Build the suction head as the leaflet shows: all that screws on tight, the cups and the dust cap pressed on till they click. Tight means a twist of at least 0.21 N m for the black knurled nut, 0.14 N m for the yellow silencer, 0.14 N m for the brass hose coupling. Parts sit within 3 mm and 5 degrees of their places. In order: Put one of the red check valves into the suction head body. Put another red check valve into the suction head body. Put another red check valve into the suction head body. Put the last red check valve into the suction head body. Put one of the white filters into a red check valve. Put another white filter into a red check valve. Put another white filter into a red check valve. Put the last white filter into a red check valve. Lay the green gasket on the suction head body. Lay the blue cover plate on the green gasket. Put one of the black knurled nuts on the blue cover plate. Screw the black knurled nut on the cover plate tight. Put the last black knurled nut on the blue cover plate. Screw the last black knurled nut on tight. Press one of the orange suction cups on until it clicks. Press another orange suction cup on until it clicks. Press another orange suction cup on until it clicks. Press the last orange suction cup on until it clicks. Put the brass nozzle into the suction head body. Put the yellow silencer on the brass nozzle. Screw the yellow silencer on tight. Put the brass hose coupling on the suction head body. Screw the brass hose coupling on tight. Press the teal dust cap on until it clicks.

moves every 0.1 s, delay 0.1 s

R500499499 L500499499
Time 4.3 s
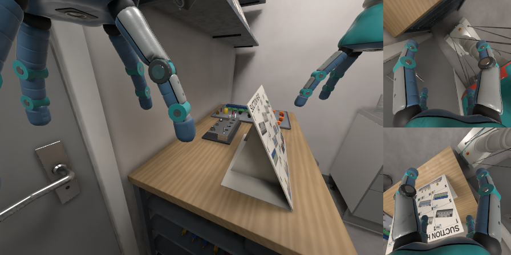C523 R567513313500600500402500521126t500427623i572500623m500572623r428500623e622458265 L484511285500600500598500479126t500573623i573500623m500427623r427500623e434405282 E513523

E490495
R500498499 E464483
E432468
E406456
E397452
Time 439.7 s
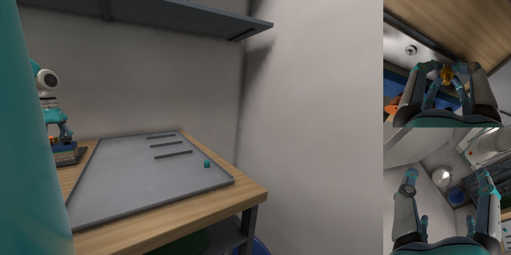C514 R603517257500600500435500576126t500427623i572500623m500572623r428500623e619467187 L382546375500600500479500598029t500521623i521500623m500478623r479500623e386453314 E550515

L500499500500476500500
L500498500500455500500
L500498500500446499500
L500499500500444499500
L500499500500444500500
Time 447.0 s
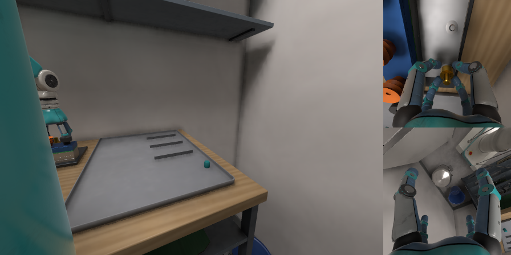C514 R603517257500600500435500576126t500427623i572500623m500572623r428500623e619467187 L382546375500600500401500515032t500523623i523500623m500477623r478500623e389450317 E550515

L500499499500444499500
L500498500499444500500
L500498500499443500500
L500499500500443500500
L500499499500444499500
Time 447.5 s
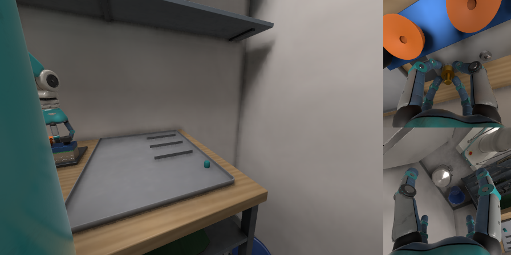C514 R603517257500600500435500576126t500427623i572500623m500572623r428500623e619467187 L382546375500600500439500421032t500523623i523500623m500477623r478500623e391447319 E550515

L500498499500444499500
L499498500500443500500
L500499500500443500500
L500499500500444500500
L500498499500444499500
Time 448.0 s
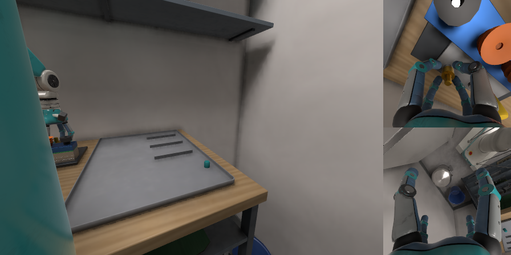C514 R603517257500600500435500576126t500427623i572500623m500572623r428500623e619467187 L382546375499600500541500409032t500523623i523500623m500477623r478500623e394445321 E550515

L500498499500443499500
L500499500500443500500
L500499500500444500500
L499498500500448499500t500495500i495500500m500504500r503500501
L499498499500467499500m500510500r510500501
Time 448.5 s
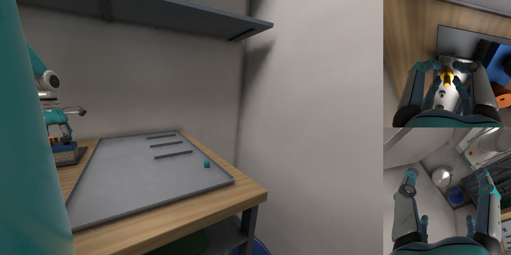C514 R603517257500600500435500576126t500427623i572500623m500572623r428500623e619467187 L382547375499600500600501492032t500523623i523500623m500477623r478500623e397443323 E550515

Lt500494500i494500500m500505500r505500500
Lt500494500i494500500m500506500r507500500
L501498500500500500500t500495500i494500500m500500499r502500499
Lt500496498i493500497m500509496r509500496
L500499500t500490494i484500491m500520490r519500490
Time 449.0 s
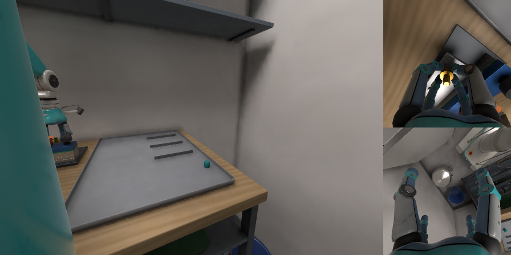C514 R603517257500600500435500576126t500427623i572500623m500572623r428500623e619467187 L382546375500600500598500521022t500516624i517500624m500481624r482500625e397443324 E550515

Lt500489493i483500489m500522489r520500489
L500498500500504500500i483500490r520500489
L500498500500524500500t500489494i483500490r520500489
L500498500500545500500
L500498500501555500500m500521489
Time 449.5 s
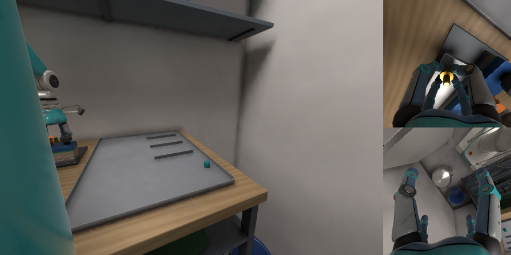C514 R603517257500600500435500576126t500427623i572500623m500572623r428500623e619467187 L382547375500600500600500506019t500515623i516500623m500482623r484500624e397443324 E550515

L500498500501557500500t500487493i480499489m500523487r523499487
L500498501501556500500t500485492i478499487m500525485r525499485e493504494
L500498501500556500500t500484490i476499485m500527483r527499483
L500497501501557500500i476499485
L500497501501557500500r527499483
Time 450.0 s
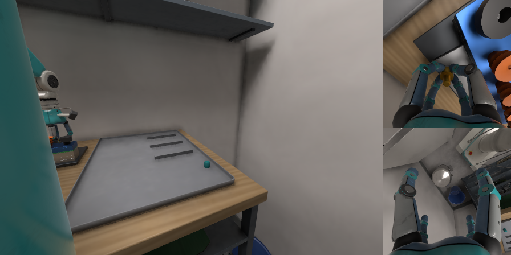C514 R603517257500600500435500576126t500427623i572500623m500572623r428500623e620467187 L382547374500600500555500416019t500515623i516500623m500483623r484500623e394445321 E550515

L500497501501557500500r527499483
L500497501501556500500
L501497501501556501500
L501497501500556501500
L501497501500557500500
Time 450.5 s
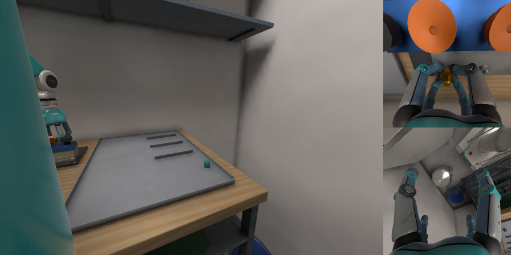C514 R603517257500600500435500576126t500427623i572500623m500572623r428500623e620467187 L382547374500600500453500412019t500515622i516500623m500483623r484500623e392447319 E550515

L501497501500557500500
L501497501501557500500
L501497501501557500500
L501497501500557500500
L501497501500557500500
